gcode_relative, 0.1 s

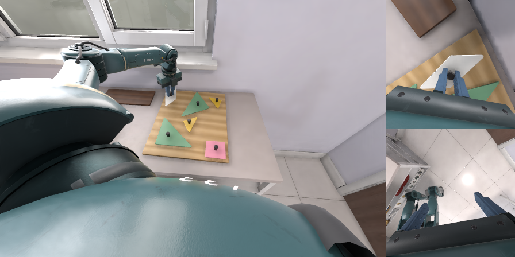R 288 -385 309, 0 0 -100, 0 -100 0, 110. L 488 542 78, 3 14 -99, 98 -20 0, 16. Base. Head 40 50. Camera 89 49 527, 49 41 -77, 64 -77 0

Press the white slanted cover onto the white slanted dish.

T2 G91 G1 X-14.7 Y4.9 Z4.3 A0.0 B-0.1 C-1.1 S0.3
